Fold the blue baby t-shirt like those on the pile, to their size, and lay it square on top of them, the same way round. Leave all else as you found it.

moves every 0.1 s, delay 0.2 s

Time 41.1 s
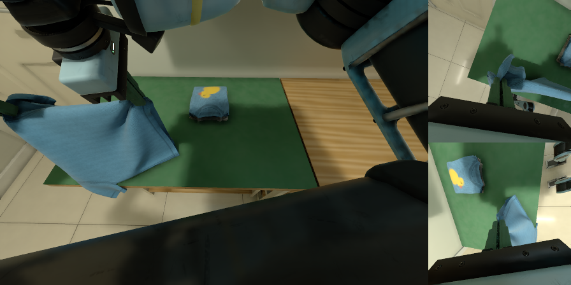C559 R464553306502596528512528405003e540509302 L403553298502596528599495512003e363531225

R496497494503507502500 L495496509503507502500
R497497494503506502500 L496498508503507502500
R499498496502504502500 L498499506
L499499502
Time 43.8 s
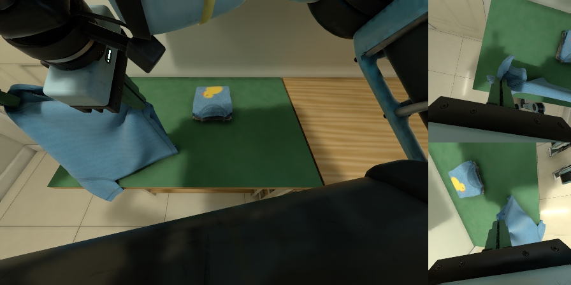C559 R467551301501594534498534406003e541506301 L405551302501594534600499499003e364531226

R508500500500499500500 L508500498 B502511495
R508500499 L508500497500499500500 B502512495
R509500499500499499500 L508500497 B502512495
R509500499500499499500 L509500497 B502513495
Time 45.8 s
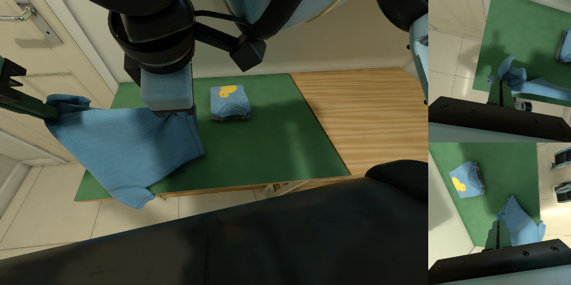C559 R490551300498594535507535407003e564506306 L428551294498594533600499509003e369527237

R512500500500499500500 L513500496500498500500 B503517493
R512500500500499500500 L512500497 B503517493
R512500500500499500500 L511500497500499500500 B503516493
R512500500500499500500 L512500497500499500500 B503516493
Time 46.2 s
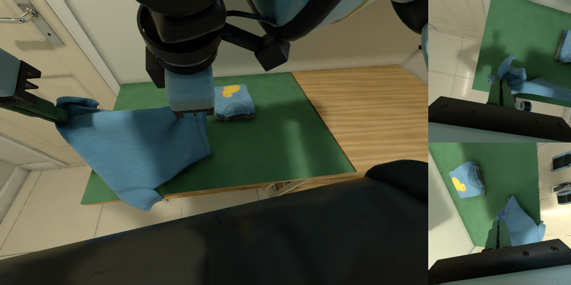C559 R495551300497594535510535407003e569507306 L434551292497594534599499511003e371526241

R512500500500499500500 L512500497500499500500 B503516493
R511500500500499500500 L511500498500499500500 B503516493
R511500500500499500500 L511500498500499500500 B502515494
R511500500500498500500e512499498 L511500498500499500500 B502515494
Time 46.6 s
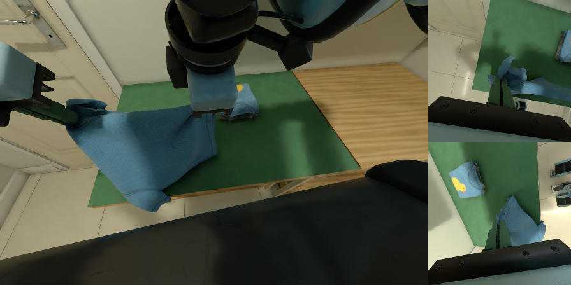C559 R500551300496594535511535407003e575508306 L439551291496594533599499513003e374524245

R511500500e512499498 L512499497500499500500 B503514494
R510500500500499500500e511500498 L511500497500499500500 B503514494
R509500501 L510501499499499500500 B502514494
R509499501500499500500 L510500498500499500500 B502513494
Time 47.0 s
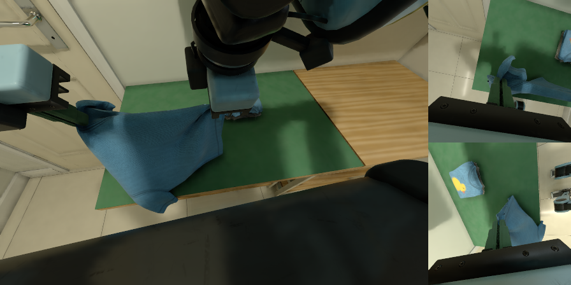C559 R505551300495594535513535407003e580509306 L444551290496594534599499515003e377523249

R509499500 L509499497500499500500 B502512494
R509500501500499500500 L509500498500499500500 B502512495
R508500501 L509500499 B502512495
R507500500500499500500 L507500499500499500500 B502511495
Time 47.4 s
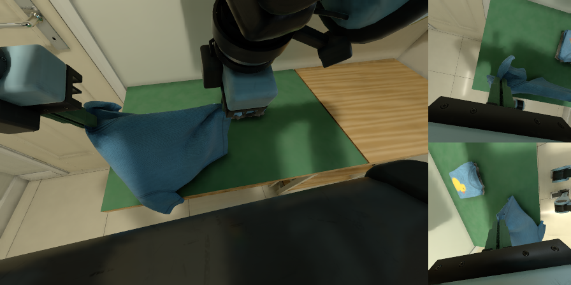C559 R509551300495594534515535407003e584509305 L448551289495594533599499517003e379521253

R507500500 L507500498 B502510496
R508500501 L508500498 B502509496
R507500501500499500500 L507500499500500500500 B502509496
R506500500 L506500499500499500500 B501508496
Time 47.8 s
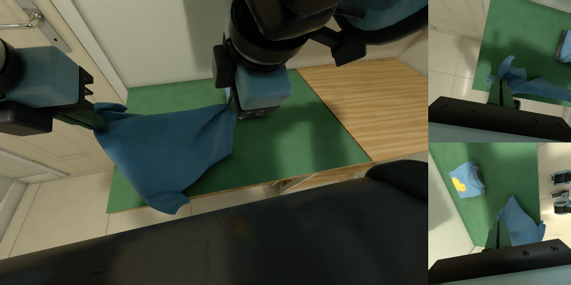C559 R512551300494594534516535408003e588510304 L451551288495594533598499518003e382520256

R505500500 L505500499 B501507497
R505500500 L505499499e504495502 B501506498
R504500501 L504500500 B501506498
R503500501500499500500 L504500500500500500500 B501505498
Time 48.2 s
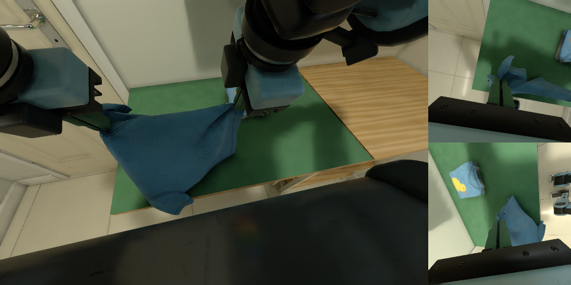C559 R515551300494594534517535408003e591511304 L454551288494594533598499519003e384519258

R503500500 L503500499 B501504498
L503500500 B500503498
R502500500 L502500500 B500503499
hold
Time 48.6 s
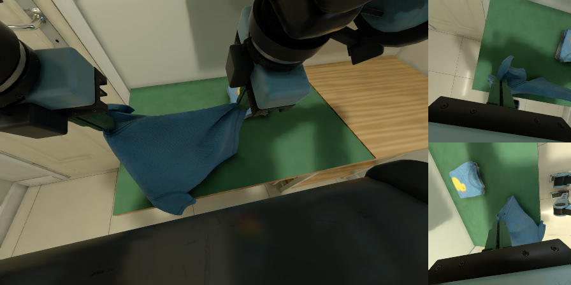C559 R516551301494594534518535408003e593511303 L456551288494594533598499519003e385518259

hold
hold
R501500500
hold
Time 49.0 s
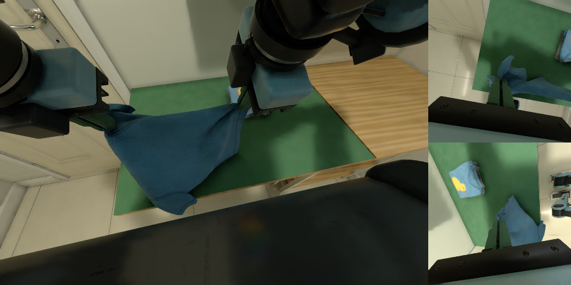C559 R516551300494594534518535408003e593512303 L456551288494594533598499519003e385518259

L500500500
hold
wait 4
R493502499 L493501500e493496491
R486503498 L485502499e487494482
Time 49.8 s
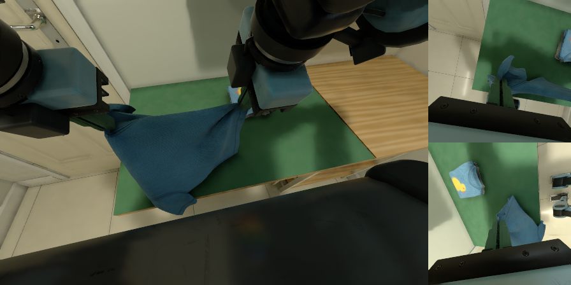C559 R517551301494594534518535408003e593512303 L456551288494594533598499520003e385518259

R481504497 L480503499e485500481
R480504498 L480505499500500500500e485506483
R482504501 L483506502
R484505503 L486506505500500501500
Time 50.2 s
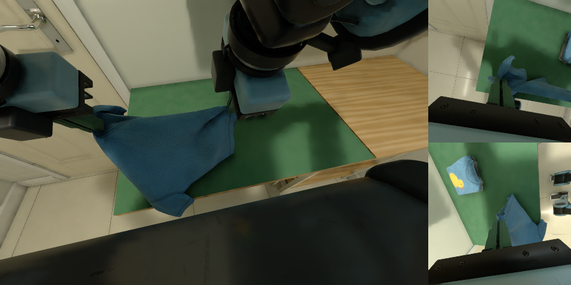C559 R510552300494594534518535408003e588511305 L450552288494594533598499520003e381517253

R488506506 L489507509
R492507510499500500500 L493509512
R493509513 L493511515
R493511515 L492512518499500500500
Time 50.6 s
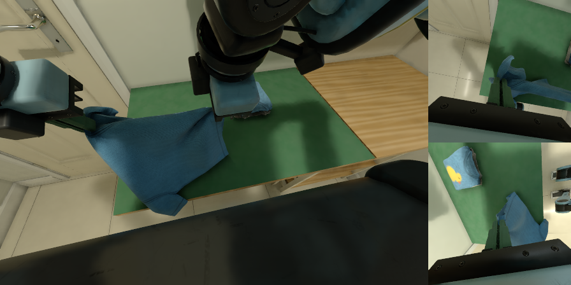C559 R504554302494594534518534408003e581512306 L444555290494594533598500520003e376520249

R492512516 L492512519
R491512518499500500500 L492513520
R491514520 L491513521500500500500
R492515522 L491514522
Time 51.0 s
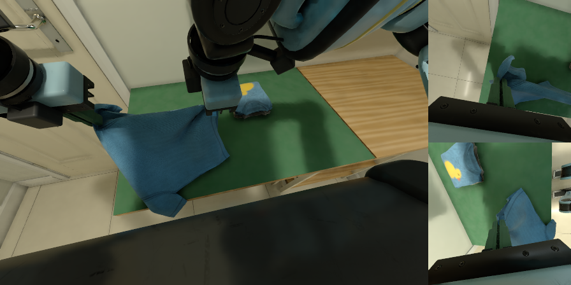C559 R501559308494594533518533407003e579515308 L440560298494595532598500520003e376524250

R492515521e498509503 L491514521499500500500
R491515520499500500500e494506502 L490514520
R490516519498500500500 L491514520499500500500e500506502
R490515517 L492515519e502506504
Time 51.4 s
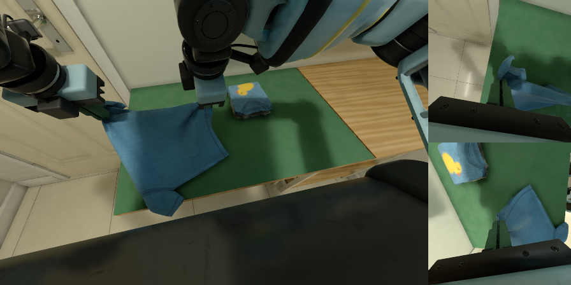C559 R497566318494595532518532407003e577520310 L436567308494595530598500520003e376529251

R493514516499500500500 L494514519499500499500e503506505
R496515516498500500500 L496516519498500499500
R498515517497500500500 L498515520498500500500
R499516518 L500516519498500500500e509511512
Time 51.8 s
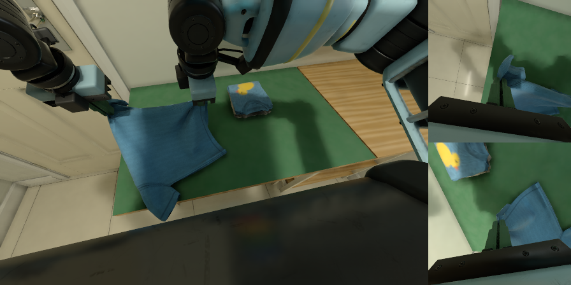C559 R493572325495596529518529406003e574523310 L433572316494596528598500520003e377531253

R500516518498500500500 L502516519498501499500
R501515517498500500500 L502515518498500499500
R503516515498500499500 L502515516498500500500
R504513513498500499500 L502514515
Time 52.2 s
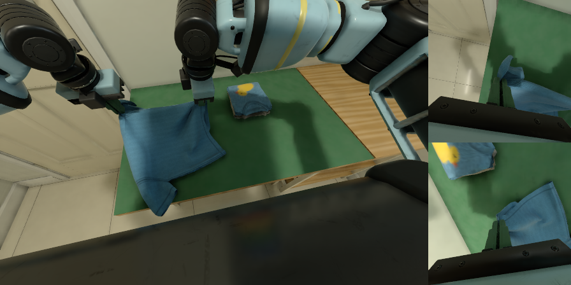C559 R493580333495597525519525405003e573529311 L433581325495597524598500520003e380536258

R504512512 L502513514499500500500
R504512513499500500500 L503511513498500500500
R504511512498500500500 L503510512
R504509510 L503509510499500499500
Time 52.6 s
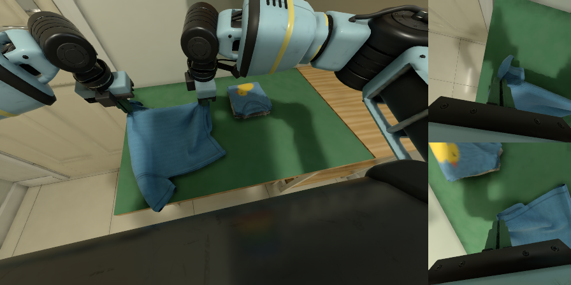C559 R494586339496597522519523405003e573533312 L434587332495598522598500520003e385539262

R502505506 L501505506
L501501502
L500500500
hold
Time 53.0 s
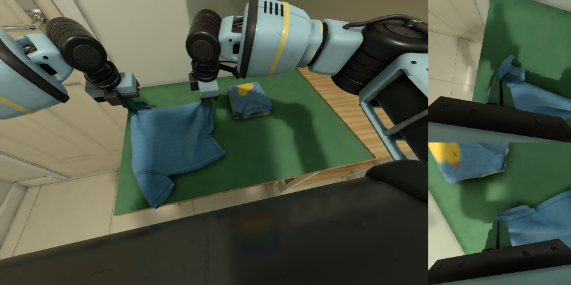C559 R496590343496598521519521404003e573535312 L435590335496598520598499520003e388541265

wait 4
R502502503499500500500 L502501503499501500500
R504504506498500500500 L505503507
R506506508498501499500 L506505509498500500500
R507506509498501499500 L506506509498500500500
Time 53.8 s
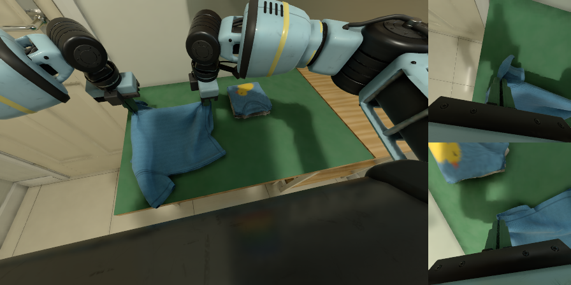C559 R496590343496598521519521404003e573535312 L436590336497598520598499520003e388541266

R506506510498500500500 L506507509498500500500
R507506511498500500500 L506507509498500500500
R507508511497500499500 L506508510498500499500
R506509511497500499500 L506510511498500499500
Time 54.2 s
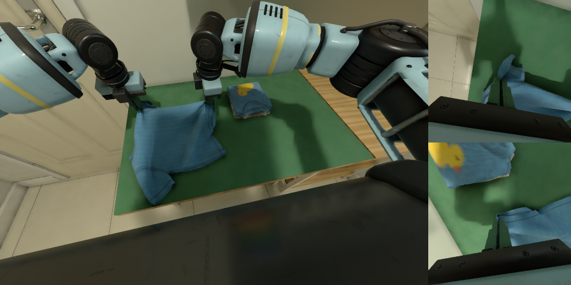C559 R499592347497598517519518403003e573537312 L438592340497599517598500520003e393542270

R506509511497500499500 L505510511497500499500
R507509511497500500500 L504509511497501500500
R506510510497500500500 L505509510497501500500
R504511509496500499500 L506510510496500499500
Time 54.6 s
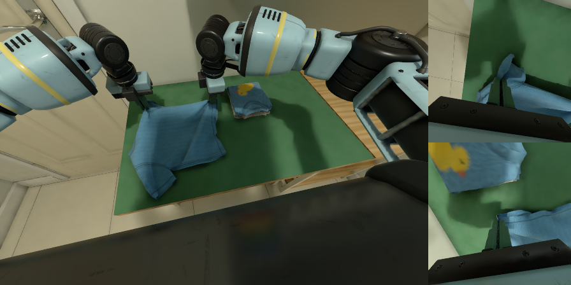C559 R502596352498599513519513403003e573539312 L441596344498599512598499520003e399544274

R503512508496500499500 L505511510496500499500
R503511508496500499500 L503512509496500499500
R503511508496500499500 L502511508496500500500
R501511508497500499500 L502510508497500500500
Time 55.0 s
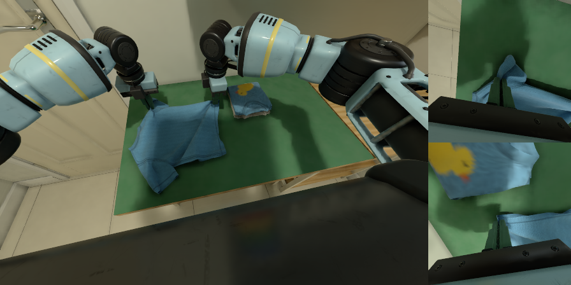C559 R504601356499600507519507402003e570542312 L443601349499600506598500520003e406546278

R501509507498500499500 L503509507498500499500
R502507505498500499500 L503507506498500499500
R501504502
L501501501
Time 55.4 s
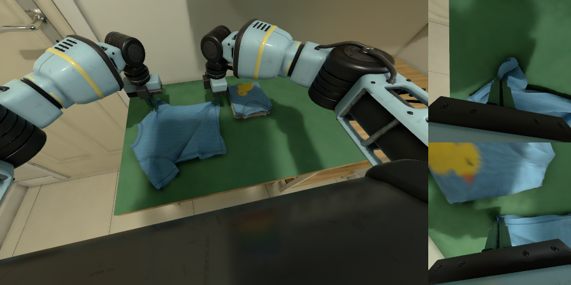C559 R504606359500600502520502402003e566545312 L444606352500600501598500520003e413548281

hold
hold
L497501500499500500540
L494503499499500500540
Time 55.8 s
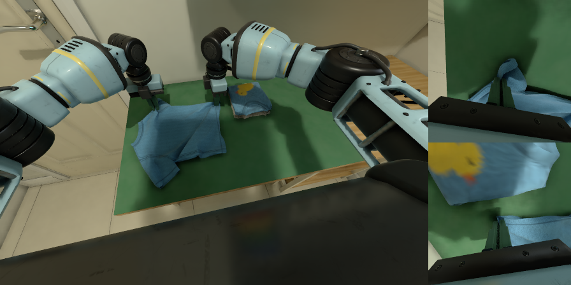C559 R505607360500600501520501402003e565546312 L444606353500600500598500520003e415548282

R500500500499500500500 L493502498500500500538
L492500498
L492498498
L494498498
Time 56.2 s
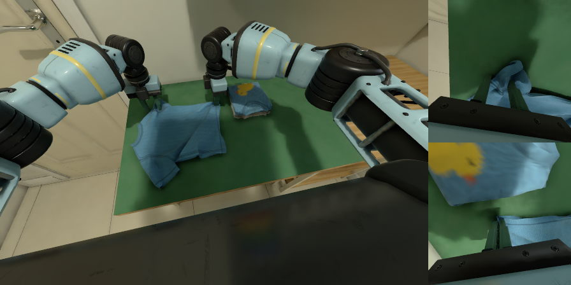C559 R505607360500600500520500402003e565546312 L442607352500600500598500521044e414549281

hold
L499499500
hold
hold
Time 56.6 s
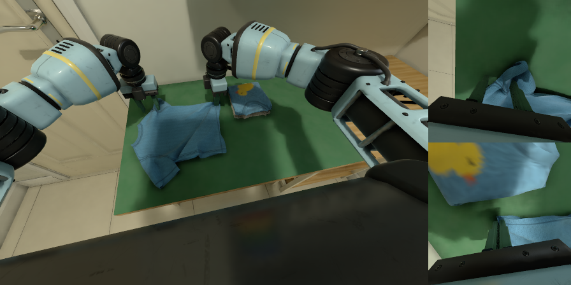C559 R505607360500600500520500402003e565546312 L440607352500600500598500520046e412549280

hold
L500496501500498500500
L500492501500497500500
L501488501500496500500
L501487501500495500500e501489503
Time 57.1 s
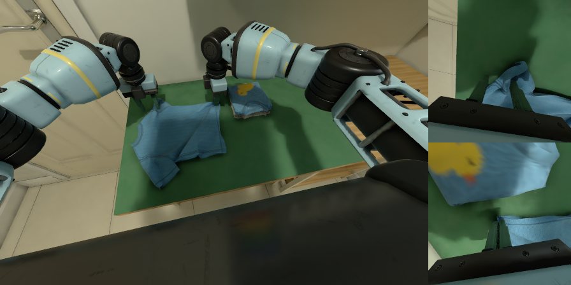C559 R505607360500600500520500402003e565546312 L440605352500600500598500522046e412548280

Re501497501 L501488502500494500500e502490501
L500488502500494500500
L500490502500492500500
L500493502500489500500
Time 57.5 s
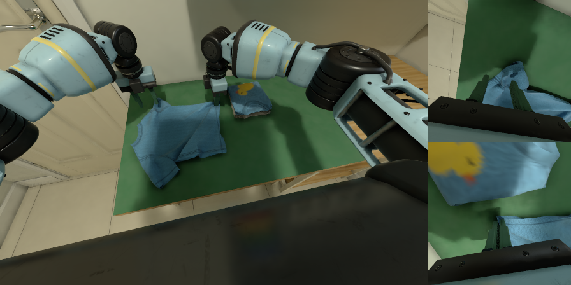C559 R505606360500600500520500402003e565545312 L440599353500600500595500530046e413544281

L501495502500485500500
L502495503500483500500
L502495503500482500500
L501496502500482500500
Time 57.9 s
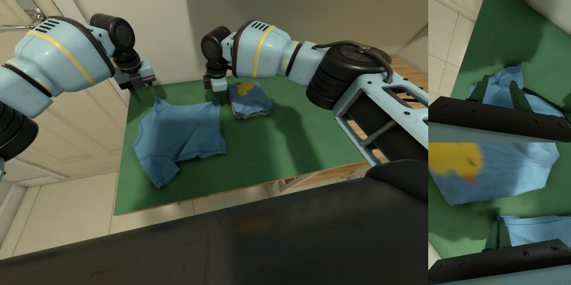C559 R505606360500600500520500402003e565544312 L440596354501600500588500548046e414543281

L501497502500482500500
L502497502500482500500
L503497503500482500500
L503498503500482500500
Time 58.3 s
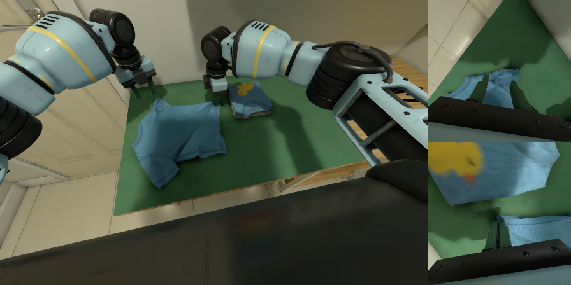C559 R505606360500600500520500402003e565545312 L441595355501600500571500570046e415542282

L503498503500483500500
L502499503500484500500
L502499503500484500500e506496503
L502500503500485500500
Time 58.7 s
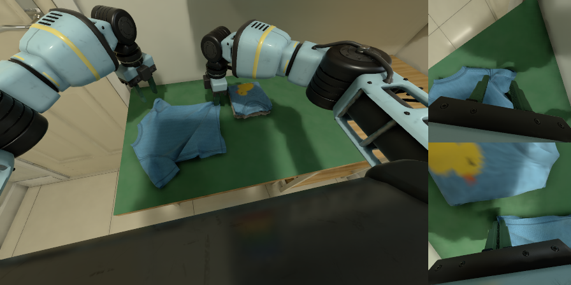C559 R505606360500600500520500402003e565545312 L442593356501600500550499586046e418542283

L502499503500486500500
L502499503500487500500
L501499503500489500500
L502499502500491500500
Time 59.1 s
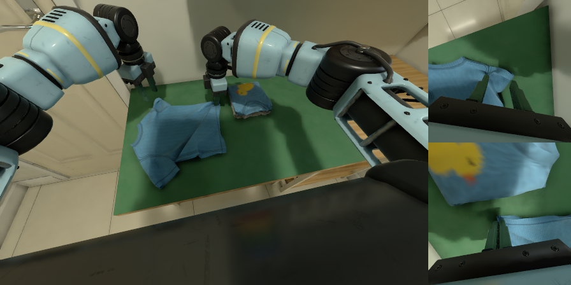C559 R505606360500600500520500402003e565544312 L443593357501600500529500596046e420541284

L501499501500494500500
hold
L500500500
hold
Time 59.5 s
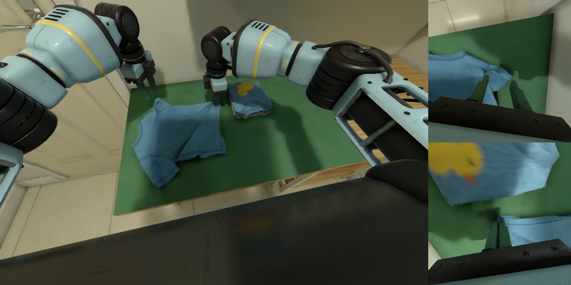C559 R505606360500600500520500402003e565544312 L444593358501600500518500598046e422541284

R500500501500500500524
R500501502
R499501504
R499501503
hold
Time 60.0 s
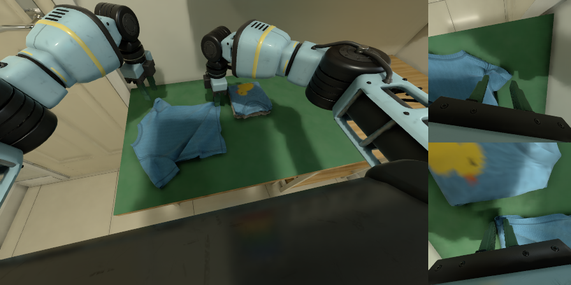C559 R505606361500600500520500402024e565545312 L444593358501600500518500598046e422541284

hold
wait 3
R500493500 L502499492500498500486
R501486499 L505498482500497500500
R501483498 L506497476500497500500
